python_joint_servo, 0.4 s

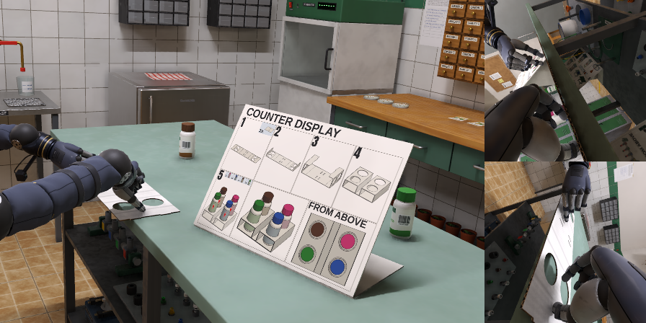R joints 31 55 -43 106 91 -39 -78, 538 -169 21, 58 20 -79, -4 97 22, 19, tips 12 23 124, 15 71 126, 6 43 74, -10 40 66, -22 39 60. L joints 13 39 -43 120 13 -31 -50, 516 86 11, 92 1 -39, -1 100 2, 21, tips 14 -22 124, 14 -72 125, 6 -44 74, -10 -40 66, -22 -39 60. Torso joints 680. Base. Camera 139 -1373 510, 47 83 -29, 88 -47 6
right.servo_j([0.541, 0.953, -0.745, 1.855, 1.594, -0.683, -1.361])
right.gripper.move(0.019)
right.move_thumb(0.012, 0.023, 0.124)
right.move_index(0.015, 0.071, 0.126)
right.move_middle(0.006, 0.043, 0.074)
right.move_ring(-0.010, 0.040, 0.066)
right.move_little(-0.022, 0.039, 0.060)
left.servo_j([0.233, 0.684, -0.754, 2.103, 0.229, -0.546, -0.879])
left.gripper.move(0.021)
left.move_thumb(0.014, -0.022, 0.124)
left.move_index(0.014, -0.072, 0.125)
left.move_middle(0.006, -0.044, 0.074)
left.move_ring(-0.010, -0.040, 0.066)
left.move_little(-0.022, -0.039, 0.060)
torso.move(0.680)
base.move(0.000, 0.000, 0.000)

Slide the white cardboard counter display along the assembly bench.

right.servo_j([0.537, 0.948, -0.747, 1.845, 1.607, -0.689, -1.368])
right.gripper.move(0.022)
right.move_thumb(0.024, 0.021, 0.124)
right.move_little(-0.021, 0.039, 0.060)
left.servo_j([0.249, 0.684, -0.767, 2.088, 0.244, -0.560, -0.882])
left.gripper.move(0.019)
left.move_thumb(0.015, -0.023, 0.124)
left.move_index(0.015, -0.070, 0.125)
left.move_middle(0.006, -0.044, 0.073)
left.move_ring(-0.010, -0.040, 0.065)
left.move_little(-0.021, -0.039, 0.059)
